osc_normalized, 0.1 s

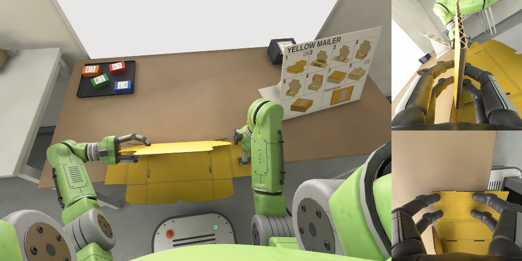R 370 -229 746, 0 4 -100, -100 5 0, 55, tips 18 -36 135, 18 35 135, -18 35 135, -18 -35 135. L 391 120 842, 4 -99 -14, -84 5 -54, 0, tips 19 3 146, 18 -9 146, -18 -10 146, -18 2 144. Base. Camera 95 -8 1436, 49 -7 -87, -13 -99 0

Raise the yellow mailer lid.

[0.000, 0.000, 0.000, 0.000, 0.000, 0.000, 0.12, 0.000, 0.000, 0.000, 0.000, 0.000, 0.000, 0.000, 0.000, 0.000, 0.000, 0.000, 0.000, 0.037, -0.002, 0.019, 0.004, 0.105, -0.002, 1.00, 0.000, 0.000, 0.000, 0.000, 0.000, 0.000, 0.000, -0.002, 0.006, 0.000, -0.004, -0.006, 0.000, 0.000, 0.000]
